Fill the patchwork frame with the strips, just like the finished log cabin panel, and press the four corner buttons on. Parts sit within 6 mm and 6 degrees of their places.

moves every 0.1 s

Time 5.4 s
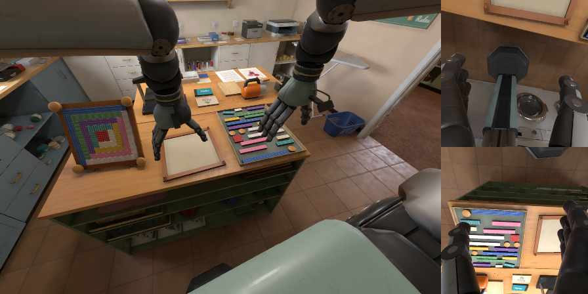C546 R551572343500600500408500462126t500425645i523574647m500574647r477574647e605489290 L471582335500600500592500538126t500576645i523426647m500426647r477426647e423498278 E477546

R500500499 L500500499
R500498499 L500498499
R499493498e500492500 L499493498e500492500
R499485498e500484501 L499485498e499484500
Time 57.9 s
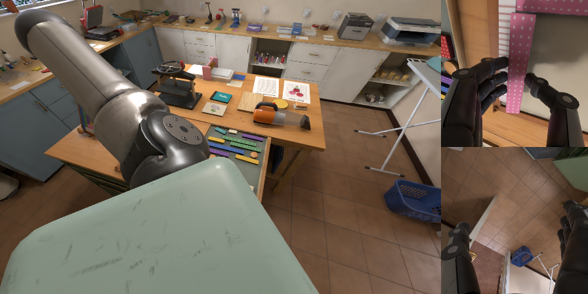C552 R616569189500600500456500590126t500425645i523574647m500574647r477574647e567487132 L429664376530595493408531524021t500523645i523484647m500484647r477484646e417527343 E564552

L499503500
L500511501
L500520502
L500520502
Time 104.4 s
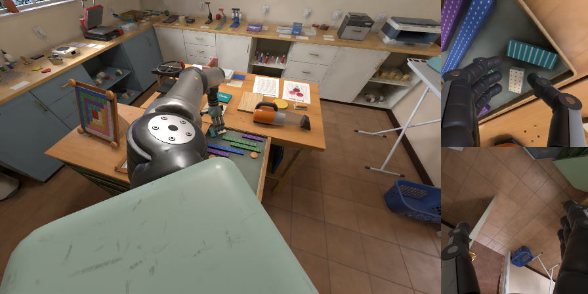C552 R616570189500600500456500590126t500425645i523574647m500574647r477574647e567487132 L497666420512595472463530588035t500527645i523475647m500474647r477475647e478566373 E564552

hold
hold
hold
L505501498505500502500t500499500
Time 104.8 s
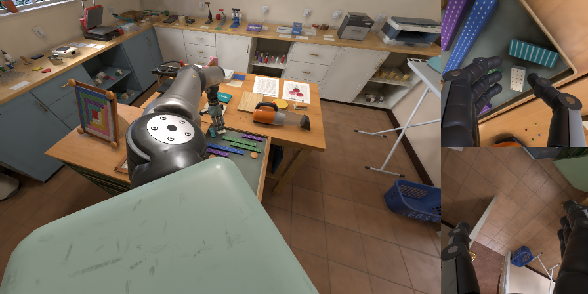C552 R616570189500600500456500590126t500425645i523574647m500574647r477574647e567487132 L497665420512595472463531588035t500527645i523475647m500474647r477475647e478566373 E564552

L513499500512500505500t500496499i500502500m500502500r500502500
L516496502516499506500t500498500
L519498501517499507500t500496499
L514501501512499505500t500500501
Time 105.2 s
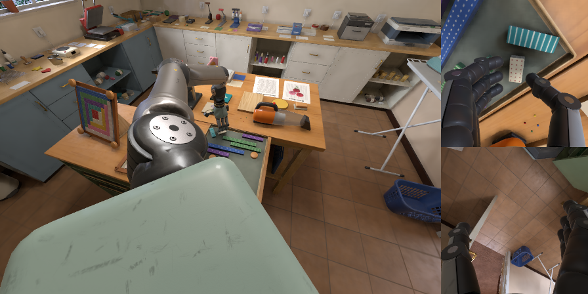C552 R616570189500600500456500590126t500425645i523574647m500574647r477574647e567487132 L504665421503600492461508592031t500525645i523476647m500476647r477476646e465560373 E564552

L507501500t500501500
L499501500501500500500t500501500
hold
hold
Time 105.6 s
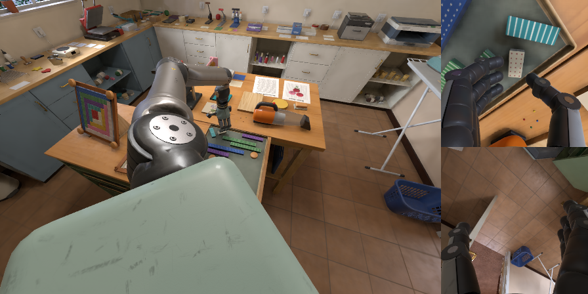C552 R616570189500600500456500590126t500425645i523574647m500574647r477574647e567487132 L505665421501600497461504592031t500525645i523476647m500476647r477477646e463560372 E564552

hold
L500500498
hold
hold
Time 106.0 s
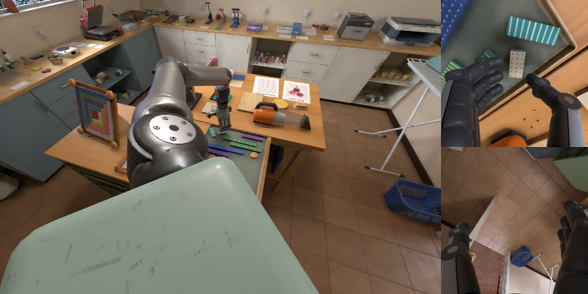C552 R616570189500600500456500590126t500425645i523574647m500574647r477574647e567487132 L505665421501600497461504592031t500525645i523476647m500476647r477477646e463560372 E564552

L498510499
L498518499
L499518499
L500512499
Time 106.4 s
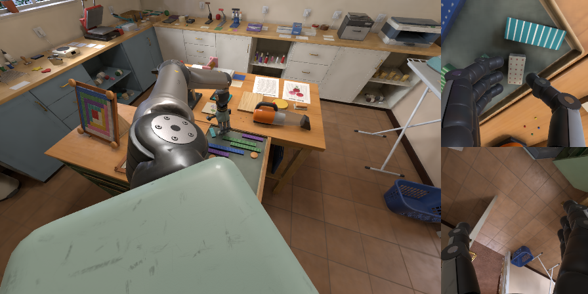C552 R616570189500600500456500590126t500425645i523574647m500574647r477574647e567487132 L505670421501600496461504592031t500525645i523476647m500476647r477477646e465562372 E564552

L500509499
L499507499
L499508499
L499508500
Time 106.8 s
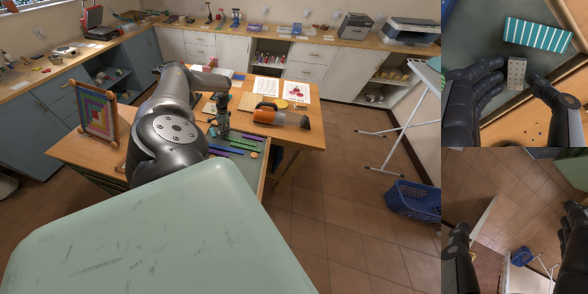C552 R616570189500600500456500590126t500425645i523574647m500574647r477574647e567487132 L505673421501600496461504592031t500525645i523476647m500476647r477477646e466564372 E564552

L500505500
L500502499
Lt500500501i500502500m500502500r500501500
Lt500496501i500505500m500505500r500505500
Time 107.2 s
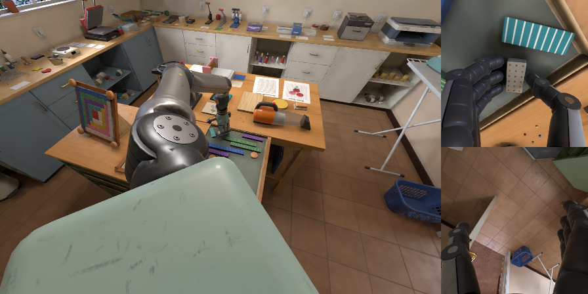C552 R616570189500600500456500590126t500425645i523574647m500574647r477574647e567487132 L505675421501600497460503592031t500525644i523476647m500476647r477477646e467564373 E564552

hold
Lt500496500i500505500m500505500r500505500
Lt500495500i500505500m500505500r500505500
Lt500497500i500505500m500505500r500505500
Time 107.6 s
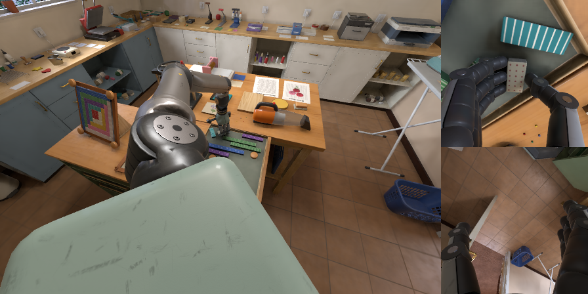C552 R616570189500600500456500590126t500425645i523574647m500574647r477574647e567487132 L505675422501600497460503592023t500523645i523482647m500482647r477482647e467564373 E564552

Lt500499500i500501500m500501500r500501500
L500499498t500494498i500501499m500501499r500501499
L500494498t500490496i500503498m500503498r500503498
L500478499t500487495i500505498m500505498r500505498
L499465499t500489496
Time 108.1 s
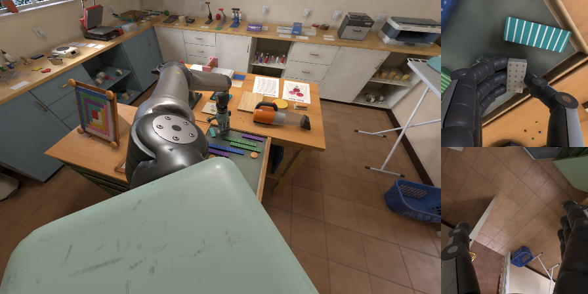C552 R616570189500600500456500590126t500425645i523574647m500574647r477574647e567487132 L505670421501600497461504592021t500521645i523483646m500483646r477482646e465562372 E564552

L498474499i500506498m500506498
L498491499
L500500499
hold
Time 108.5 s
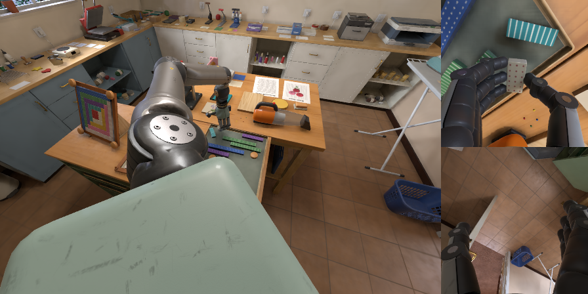C552 R616570189500600500456500590126t500425645i523574647m500574647r477574647e567487132 L505664421501600497461504592021t500521644i523483646m500483646r477482646e462559372 E564552

hold
hold
L474498486498493499500
L450496475496485498500
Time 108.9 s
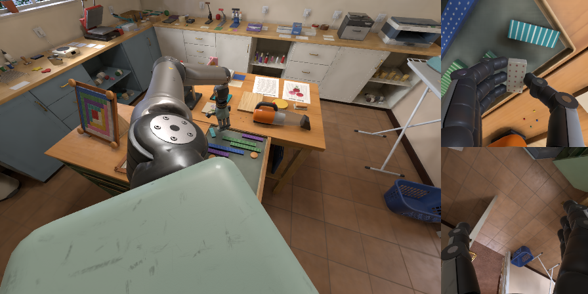C552 R616570189500600500456500590126t500425645i523574647m500574647r477574647e567487132 L504664420502600496460504591021t500521644i523483646m500483646r477482646e458558372 E564552

L437495472496482497500
L437496472496482496500
L440498473496483496500e455476477
L443499473496483496500e460479475
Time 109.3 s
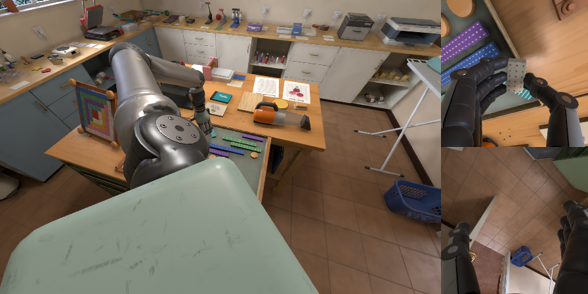C552 R616569189500600500456500590126t500425645i523574647m500574647r477574647e567487132 L475662408508599491436512575021t500521644i523483646m500483646r477482646e437547363 E564552

L442500472496482496500
L440501471496483496500
L441502471496483495500
L442503472497483495500e471490471
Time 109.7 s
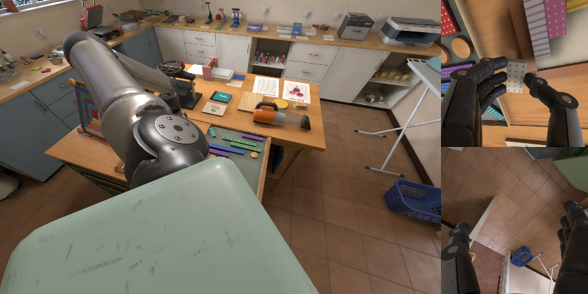C552 R616569189500600500456500590126t500425645i523574647m500574647r477574647e567487132 L450662396517598489419520555021t500521644i523483646m500483646r477482646e422538352 E564552

L441503472497483495500e471494469
L440504472497483495500e474498470
L438505470498482495500
L443506470499484495500
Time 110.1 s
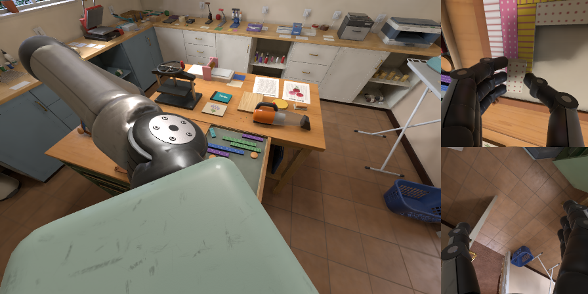C552 R616570189500600500456500590126t500425645i523574647m500574647r477574647e567487132 L425664384527596491409529531021t500521644i523483646m500483646r477482646e410537338 E564552

L464504480499490497500
hold
hold
L501501501
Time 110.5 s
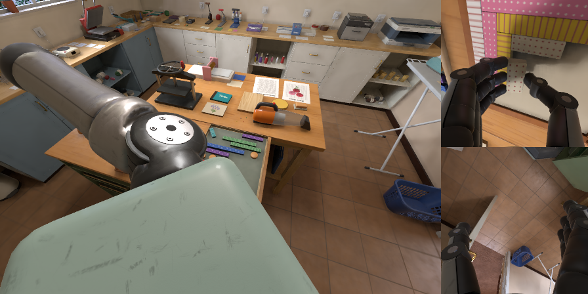C552 R616570189500600500456500590126t500425645i523574647m500574647r477574647e567487133 L416665379531595492408532523021t500521644i523483646m500483646r477482646e407538333 E564552

L500502500
L499511501
L500519502
L502518502500500501500
